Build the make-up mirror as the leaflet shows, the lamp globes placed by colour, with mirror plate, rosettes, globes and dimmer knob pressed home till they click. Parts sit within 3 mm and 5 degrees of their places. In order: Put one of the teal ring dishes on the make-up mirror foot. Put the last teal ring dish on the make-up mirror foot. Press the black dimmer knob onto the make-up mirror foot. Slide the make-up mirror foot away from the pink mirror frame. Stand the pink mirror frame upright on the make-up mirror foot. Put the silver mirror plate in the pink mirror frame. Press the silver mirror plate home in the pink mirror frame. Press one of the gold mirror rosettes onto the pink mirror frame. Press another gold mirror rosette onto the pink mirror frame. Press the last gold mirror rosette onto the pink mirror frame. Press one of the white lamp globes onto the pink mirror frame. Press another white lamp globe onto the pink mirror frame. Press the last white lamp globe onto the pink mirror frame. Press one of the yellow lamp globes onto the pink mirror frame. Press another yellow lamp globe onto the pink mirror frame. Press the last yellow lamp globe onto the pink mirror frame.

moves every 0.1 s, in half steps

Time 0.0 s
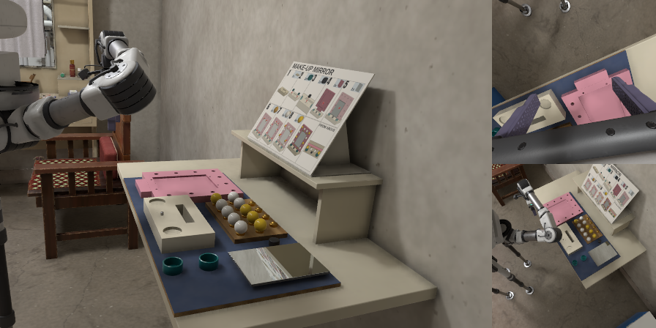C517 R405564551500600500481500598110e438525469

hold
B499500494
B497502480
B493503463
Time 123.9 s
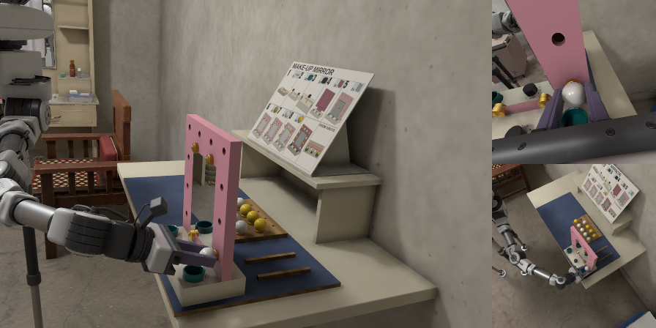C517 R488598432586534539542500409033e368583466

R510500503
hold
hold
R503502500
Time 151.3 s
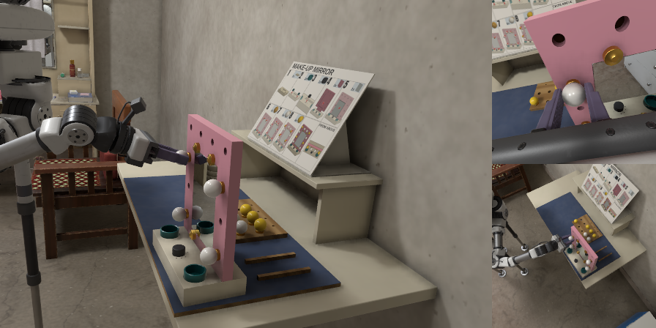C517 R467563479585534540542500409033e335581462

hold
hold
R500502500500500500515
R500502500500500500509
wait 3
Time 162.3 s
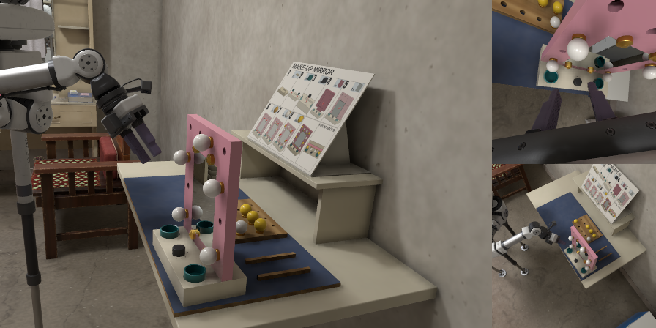C517 R450564474557581485562445445042e330537463

R504550595449470538500e588440511
R542550589456464535500e629470508
R573548580463460530500e650500510
R594550562466460528500e657516519
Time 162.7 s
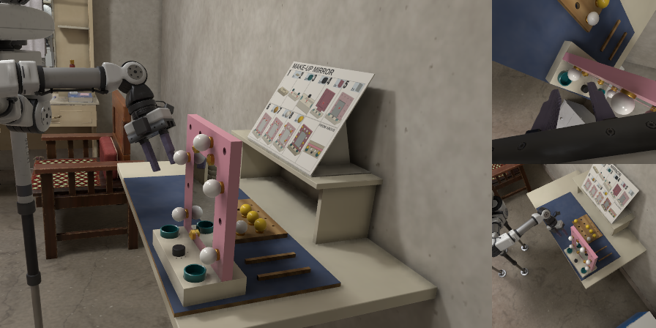C517 R457574493542585469585451482042e354529465

R604554545469462528500e648510534
R611556522470464530500e638506547
R615556503473466530500
R613560490476468531500
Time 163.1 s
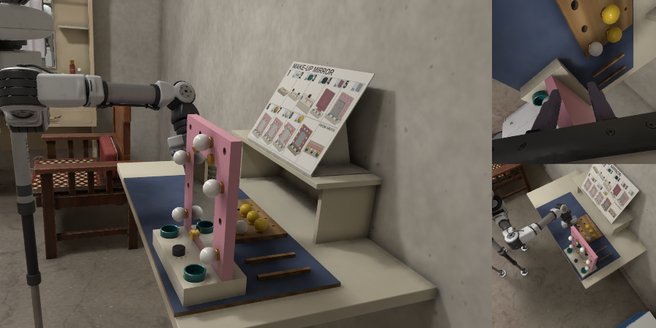C517 R480586498532586460595471515042e384531474

R608562481476472531500
R593562480479476528500
R572558483484478522500
R548548487489484516500
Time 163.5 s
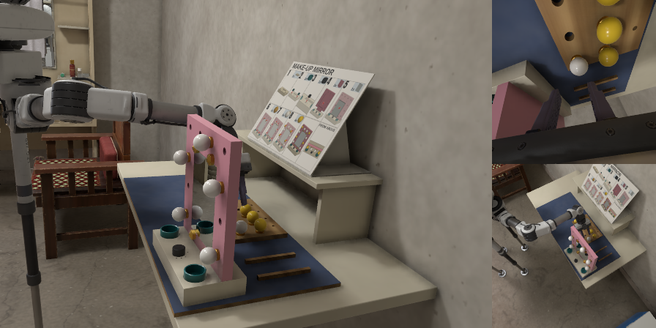C517 R499599495522585452594495535042e404538487

R527534490493492508500
R512520493
R505508496500498500500
hold
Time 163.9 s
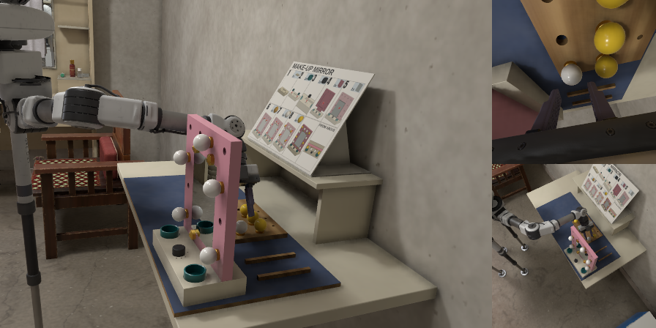C517 R503604494521584450592500539042e408541490

hold
R499518498
R500538500
R500544500
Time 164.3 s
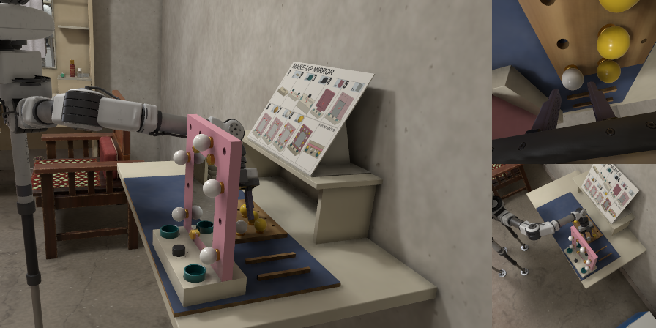C517 R503607494521584450592500539042e408542489

R498536501500502500483
R498518501
R500506500
hold
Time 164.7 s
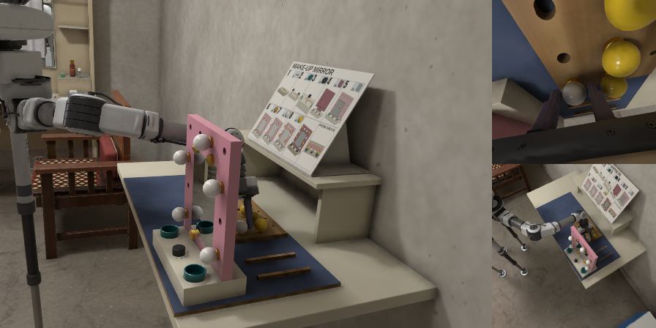C517 R503612494521584450592500538034e409545489

R500500500
hold
R500496500
R500478500502500499500
R497454502504504495490
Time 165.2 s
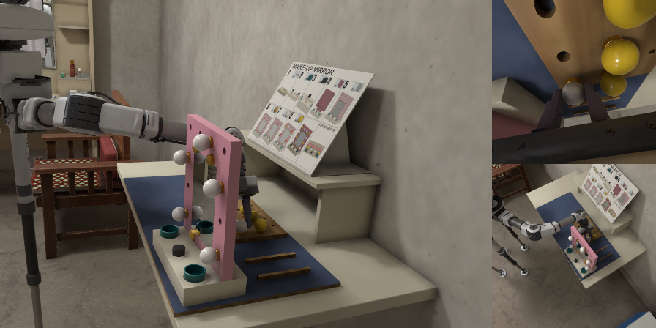C517 R503611494521584450592500538033e409544489

R480428507509514486500
R458412514516526475500e450460463
R435414516523532470500
R415426516526532468500
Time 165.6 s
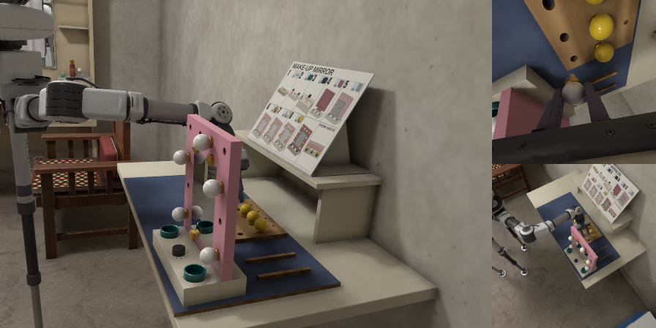C517 R495594496527585456596481523032e399536482

R402434516527532470500
R397438512528534471500
R394440499530534473500
R395440484532532473500e373506448
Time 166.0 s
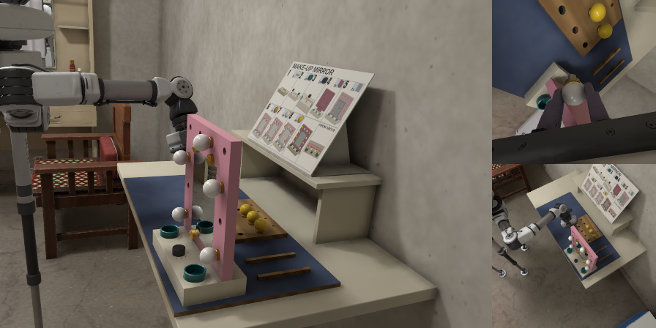C517 R474580499537586465591458494032e376530471

R401440464535530474500
R410442447538530474500
R425442434542528473500
R438440424547526472500
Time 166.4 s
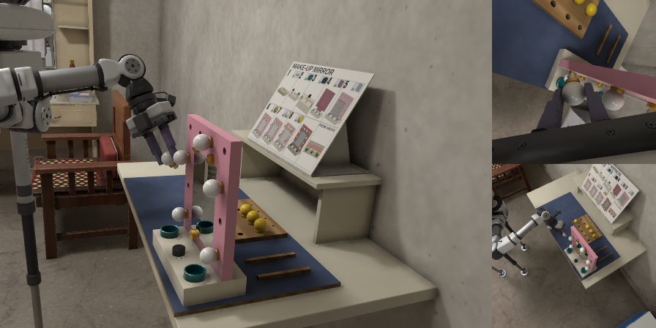C517 R455568489549585479577447463032e347537462

R462440419551526472500
R487446420557526472500
R514454425561522474500
R533458428562520476500
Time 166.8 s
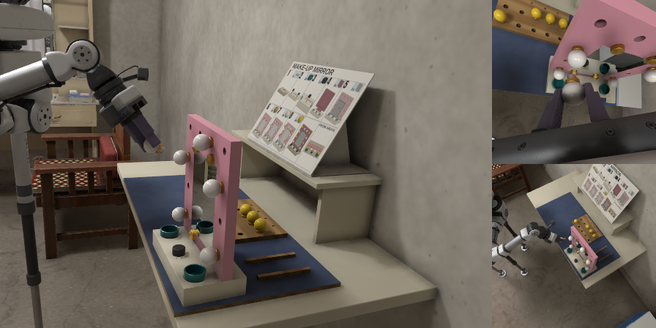C517 R451556472563577502557456431032e334551460

R549460438563516480500
R557462450562514483500
R559470468558512487500
R554476485547510490500
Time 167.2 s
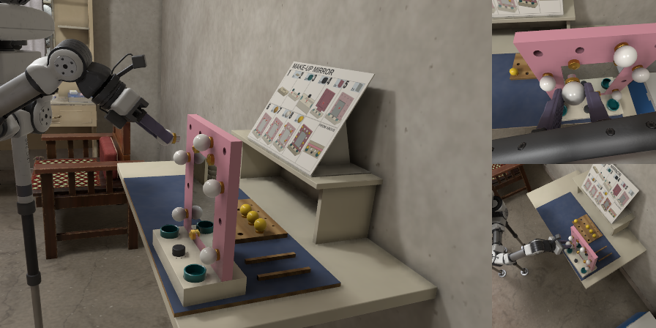C517 R462548462574562527545486412032e343560459

R546486498532506493500
R535494506519502496500
R520498507509500498500
hold
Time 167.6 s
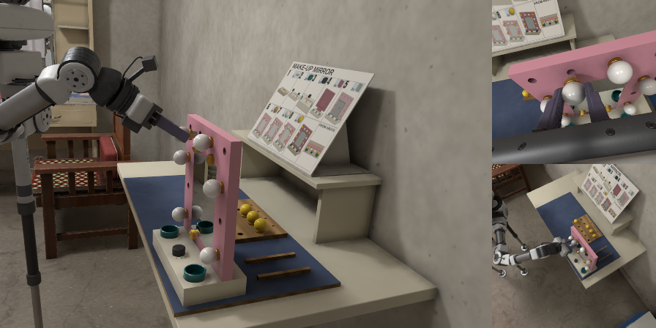C517 R470546462576554536542500409032e350562460

hold
hold
R503502500
R507502502
R514502505
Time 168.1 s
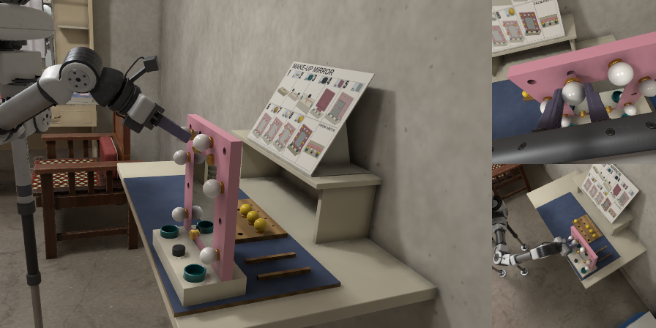C517 R470546462576554535542500409032e351562460

R515502506
R512500506
R512502506
R513502508
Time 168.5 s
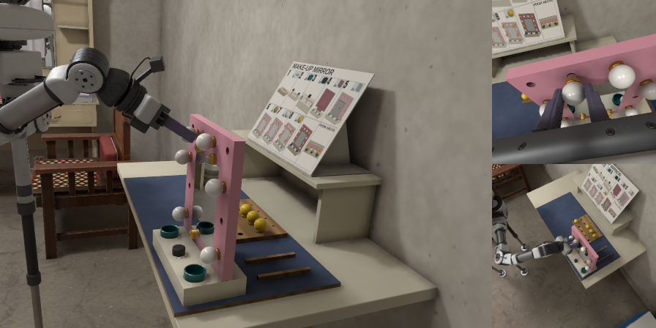C517 R473546463576554535542500409032e353561460

R513500508
R515502506
R512502506
hold
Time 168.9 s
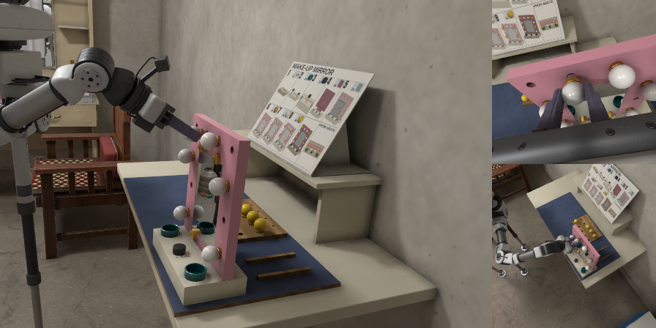C517 R475546464576554535542500409032e354561460

hold
R496504498
R488504494
R488504494
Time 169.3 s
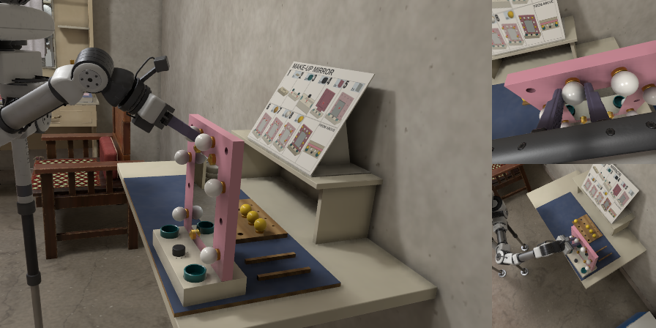C517 R474546464576554535542500409032e354561460

hold
hold
hold
R500502500500500500514
R500502500500500500510
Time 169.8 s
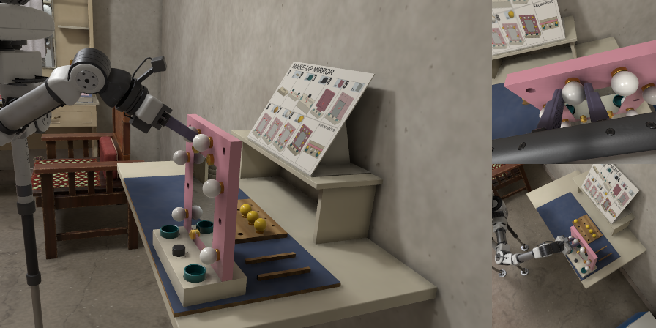C517 R474546464577553536542500409032e353562460

hold
hold
hold
hold
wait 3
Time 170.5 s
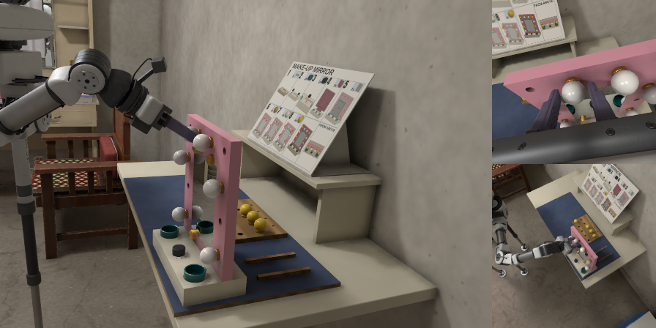C517 R474547464576554536542500409042e353562460

hold
R487500492498500501500
R467502482492500503500
R446506485479498508500
